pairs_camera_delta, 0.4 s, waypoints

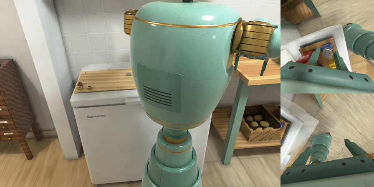R 536 -115 1049, 4 85 52, 81 28 -51, 110. L 404 -136 1316, 3 85 53, -48 48 -74, 46. Base. Camera 673, -4 -85 -52

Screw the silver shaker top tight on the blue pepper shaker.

R: position x=+0 y=+0 z=+0 | L: position x=+0 y=-1 z=+0 rotation rx=-0.3 ry=-7.7 rz=-4.7 | base forward=+0 left=+0 turn_left=+0.0
